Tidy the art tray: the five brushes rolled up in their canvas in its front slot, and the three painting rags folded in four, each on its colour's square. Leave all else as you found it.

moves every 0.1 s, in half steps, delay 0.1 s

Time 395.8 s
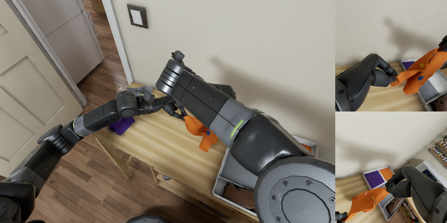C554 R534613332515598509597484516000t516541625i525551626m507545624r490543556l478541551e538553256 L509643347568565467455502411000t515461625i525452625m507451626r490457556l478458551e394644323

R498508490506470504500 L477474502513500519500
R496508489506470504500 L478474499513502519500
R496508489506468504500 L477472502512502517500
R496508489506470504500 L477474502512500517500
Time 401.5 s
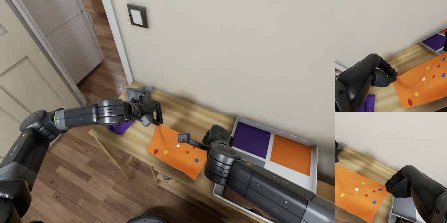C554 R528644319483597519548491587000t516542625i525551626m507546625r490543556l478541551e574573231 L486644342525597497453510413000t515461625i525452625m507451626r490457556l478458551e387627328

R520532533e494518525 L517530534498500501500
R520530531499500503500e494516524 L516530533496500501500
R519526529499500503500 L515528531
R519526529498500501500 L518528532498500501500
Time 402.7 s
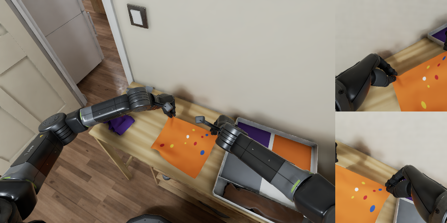C554 R540664341479597513548498588000t516542625i525551626m507546625r490543556l478541551e569585247 L498664365522597490452502412000t515461625i525452625m507451626r490457556l478458551e398633328

R513520525498500501500 L516520526
R511514519 L511514519500500500500
R509510512500500500500e498520511 L507508512500500500500
R504504505e499516504 L504504505
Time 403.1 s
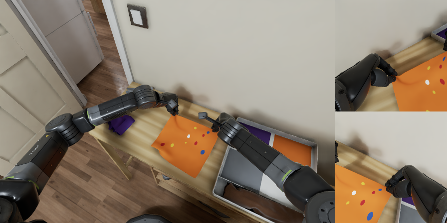C554 R543669347478597512548500588000t516542625i525551626m507546625r490543556l478541551e567588251 L501669370521597489452501412000t515461625i525452625m507451626r490457556l478458551e403634328

hold
hold
hold
hold
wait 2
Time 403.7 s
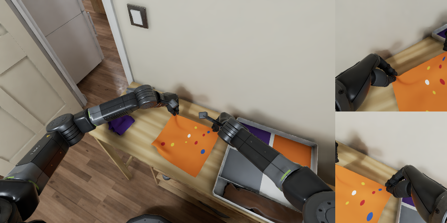C554 R543669347478597512548500588000t516542625i525551626m507546625r490543556l478541551e567590252 L501669371521597489452501412000t515461625i525452625m507451626r490457556l478458551e404634328

R493496488502500499500 L491496488502500499500
R485494476503500497500 L483494476504500499500
R478492463507500495500 L476492464506500498500
R473492454509500495500 L471492455507500495500
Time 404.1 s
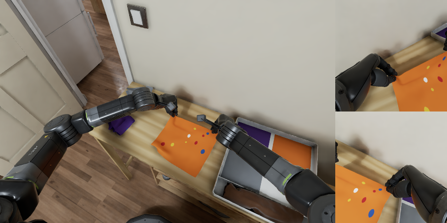C554 R541669344480597513548498588000t516542625i525551626m507546625r490543556l478541551e568590250 L499669368522597491452503412000t515461625i525452625m507451626r490457556l478458551e402635328

R470498451509500495500 L468498452507500495500
R469506454507500495500e515510482 L470504453507500495500e455508488
R471514455508500497500e512516485 L472510457509500495500
R472520457509500497500e514524484 L472516459509500495500
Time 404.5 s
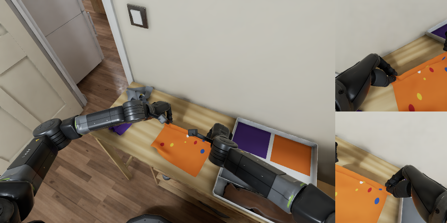C554 R535669335483597520548490587000t516542625i525551626m507546625r490543556l478541551e572591245 L493669358525597497453510413000t515461625i525452625m507451626r490457556l478458551e392637326

R474520458507500495500e509526490 L475518460507500495500
R479512465507500495500e507520491 L478514463506500498500
R483510472506500498500e507516491 L483510472506500498500
R488508479504500499500 L486508479
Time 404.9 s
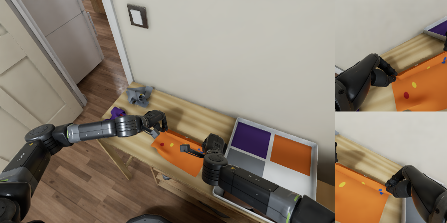C554 R530673327486596525548484586000t516542625i525551626m507546625r490543556l478541551e575596242 L488673350528596503453516413000t515461625i525452625m507451626r490457556l478458551e384640322

R493506488
hold
hold
hold
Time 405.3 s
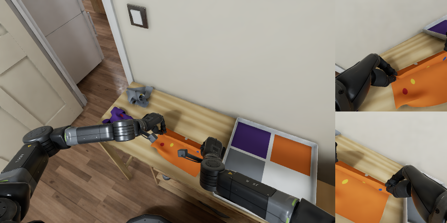C554 R529674325487596526548483586000t516542625i525551626m507546625r490543556l478541551e575597242 L487674349529596503453517413000t515461625i525452625m507451626r490457556l478458551e382641321

R494502489512498493500 L493502488512500493500
R489506481522498486500 L486504478525502487500
R484506474526500484500 L484506474528502483500
R485506476529500485500e501542497 L485506476528500483500
